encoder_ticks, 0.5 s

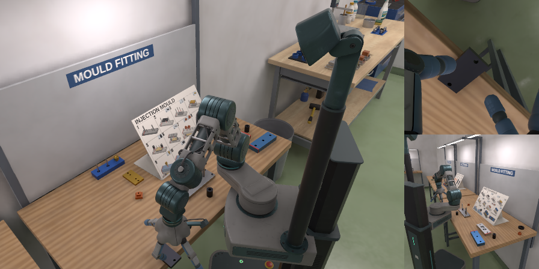R joints 48 -118 24 100 9 56 6, 336 231 932, 8 -5 -100, 55 83 0, 59, tips 0 -39 156, 124 0 138, 0 39 157, -124 0 138. Torso joints 590. Base. Camera 154 794 1819, 11 -80 -59, -99 -14 -1
2596,702,2326,3191,2152,2686,2119,59,0,-39,156,124,0,138,0,39,157,-124,0,138,590,0,0,2048

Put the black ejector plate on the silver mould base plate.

2600,703,2347,3202,2139,2653,2127,64,0,-41,157,124,0,138,0,42,158,-124,0,138,590,0,0,2048
